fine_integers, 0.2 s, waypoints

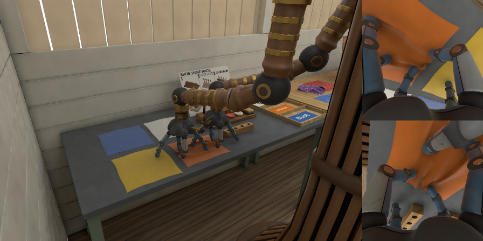R 468 150 17, -1 0 -100, 95 -31 -1, 46, tips 0 -35 177, 120 0 175, 0 30 176, -125 0 173. L 478 347 16, -1 1 -100, -95 30 1, 45, tips 0 34 177, 125 0 173, 0 -31 175, -118 0 176. Base. Camera -364 844 640, 78 -46 -42, -51 -86 -1
46783,15025,1679,-25390,-18466,173,4620,0,-3536,17734,11956,18,17483,-12,3044,17573,-12541,2,17338,47830,34688,1581,18523,-25341,-222,4549,0,3424,17662,12492,-3,17299,-42,-3085,17510,-11808,-12,17557,0,0,0

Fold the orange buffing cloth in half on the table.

46927,14937,1462,-25456,-18509,86,3853,0,-2936,17534,11551,18,17675,-11,2744,17473,-12961,2,17041,47909,34663,1388,18547,-25379,-130,4062,0,3185,17573,11992,-3,17499,-42,-2885,17510,-11567,-12,17708,11,3,2
